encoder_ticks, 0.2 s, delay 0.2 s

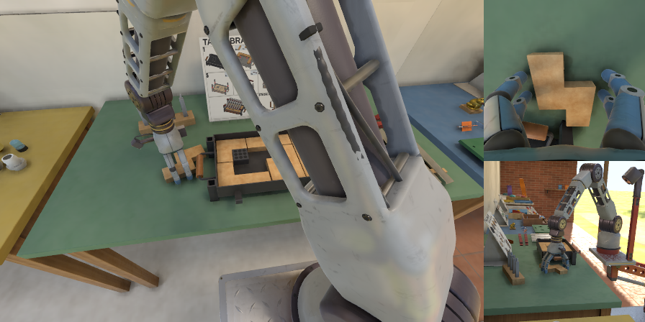R joints -37 36 105 0 40 18, 736 331 20, -1 0 -100, 94 33 -1, 115, tips 18 -66 147, 18 66 147, -18 66 147, -18 -66 147. Torso joints 355. Base. Camera 308 179 503, 65 -9 -76, -14 -99 0
1624,2453,3243,2048,2501,2253,115,18,-66,147,18,66,147,-18,66,147,-18,-66,147,355,0,0,2048

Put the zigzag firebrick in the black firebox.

1625,2453,3245,2048,2498,2253,107,18,-60,147,18,61,147,-18,61,147,-18,-62,147,355,0,0,2048
